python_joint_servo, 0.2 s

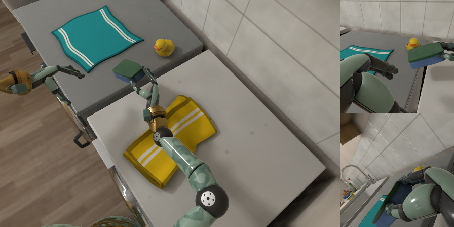R joints 113 39 56 94 -24 26 45, 569 -61 123, 42 91 -2, 91 -42 -2, 49, tips 14 36 103, 18 94 102, 4 102 104. L joints 142 34 39 80 -19 -36 21, 500 96 141, -3 -69 -73, -100 5 -1, 81, tips 13 7 104, 18 -86 105, 3 -86 105. Torso joints 530. Camera 191 -200 710, 44 2 -90, 15 -99 6
right.servo_j([1.972, 0.678, 0.984, 1.648, -0.427, 0.452, 0.786])
right.gripper.move(0.049)
right.move_thumb(0.014, 0.036, 0.103)
right.move_index(0.018, 0.094, 0.102)
right.move_middle(0.004, 0.102, 0.104)
left.servo_j([2.481, 0.602, 0.689, 1.398, -0.328, -0.628, 0.366])
left.gripper.move(0.081)
left.move_thumb(0.013, 0.007, 0.104)
left.move_index(0.018, -0.086, 0.105)
left.move_middle(0.003, -0.086, 0.105)
torso.move(0.530)

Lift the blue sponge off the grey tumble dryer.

right.servo_j([1.962, 0.574, 0.959, 1.504, -0.309, 0.523, 0.783])
right.gripper.move(0.046)
right.move_thumb(0.014, 0.039, 0.102)
right.move_index(0.018, 0.094, 0.103)
right.move_middle(0.004, 0.102, 0.105)
left.servo_j([2.480, 0.597, 0.687, 1.394, -0.327, -0.633, 0.370])
left.move_thumb(0.012, 0.008, 0.104)
left.move_index(0.018, -0.087, 0.105)
